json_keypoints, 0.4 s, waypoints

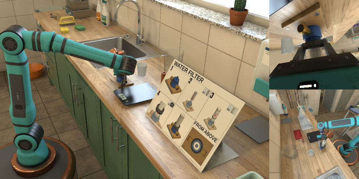R 608 -137 62, 27 77 -57, -94 33 0, 58. Base. Camera -82 -1381 771, 46 73 -50, 85 -53 0
{"arm": {"points": [575.6, -229.3, 131.3, 645.2, -149.7, 62.3, 571.4, -123.8, 62.2]}, "base": [0.0, 0.0, 0.000]}

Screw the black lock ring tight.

{"arm": {"points": [551.1, -213.8, 130.1, 637.9, -156.7, 61.1, 583.8, -115.1, 61.0]}, "base": [0.2, 0.0, 0.000]}
